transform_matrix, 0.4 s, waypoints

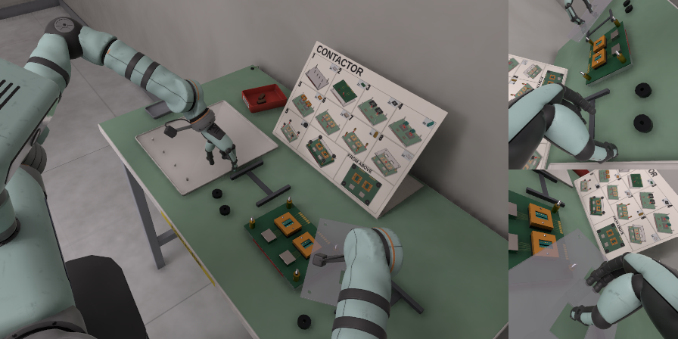R 603 -213 953, 0 -1 -100, 73 69 0, 33, tips 15 15 104, 19 61 105, 4 61 105. L 513 181 943, 0 0 -100, -58 81 0, 33, tips 13 -8 105, 13 -71 106, 5 -37 62. Base. Camera 211 -488 1647, 36 61 -70, 86 -51 0
right matrix: -0.686 0.728 0.003 0.603 0.728 0.686 -0.006 -0.213 -0.006 -0.002 -1.000 0.953; gripper: 0.033; thumb: 0.015 0.015 0.104; index: 0.019 0.061 0.105; middle: 0.004 0.061 0.105
left matrix: -0.814 -0.581 -0.003 0.513 -0.581 0.814 -0.001 0.181 0.003 0.001 -1.000 0.943; gripper: 0.033; thumb: 0.013 -0.008 0.105; index: 0.013 -0.071 0.106; middle: 0.005 -0.037 0.062
base: 0.000 0.000 0.000

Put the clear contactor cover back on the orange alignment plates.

right matrix: -0.946 0.325 -0.001 0.587 0.325 0.946 -0.002 -0.135 0.000 -0.002 -1.000 0.954; gripper: 0.019; thumb: 0.016 0.052 0.090; index: 0.017 0.036 0.096; middle: 0.005 0.048 0.101
left matrix: -0.814 -0.581 -0.003 0.513 -0.581 0.814 -0.002 0.181 0.004 0.000 -1.000 0.943; thumb: 0.013 -0.009 0.105; index: 0.013 -0.070 0.106
